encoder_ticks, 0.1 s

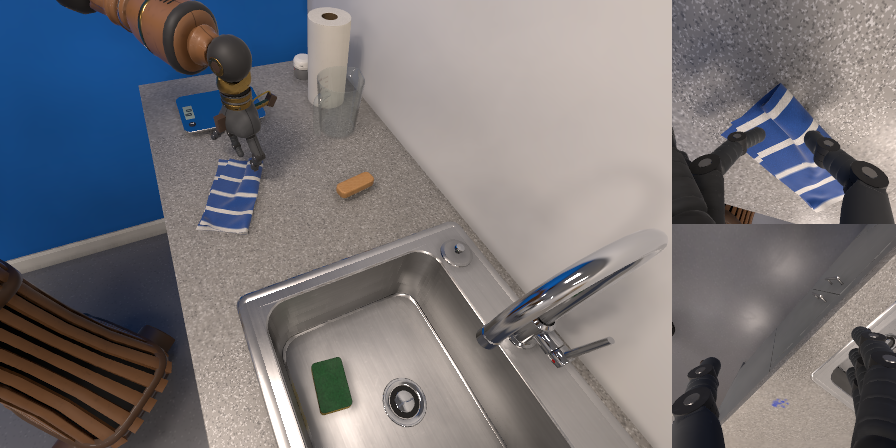R joints 54 0 62 0 -115 -90, 700 -237 1136, 0 0 -100, 0 100 0, 126, tips 0 -75 145, 23 74 147, 0 74 147, -23 74 147. L joints -12 57 102 -125 86 -16, 394 504 960, -2 0 -100, 90 -44 -2, 39, tips 0 30 145, 23 -103 129, 0 -27 147, -23 -100 131. Torso joints 928. Camera 766 8 1507, -16 58 -80, 93 35 6
2657,2048,2749,2048,737,1023,126,0,-75,145,23,74,147,0,74,147,-23,74,147,1914,2694,3207,630,3028,1866,39,0,30,145,23,-103,129,0,-27,147,-23,-100,131,928

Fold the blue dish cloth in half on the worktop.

2657,2048,2749,2048,738,1023,126,0,-75,145,23,74,147,0,74,147,-23,74,147,1900,2717,3201,655,3011,2074,20,0,26,144,23,-103,130,0,-21,145,-23,-102,130,928
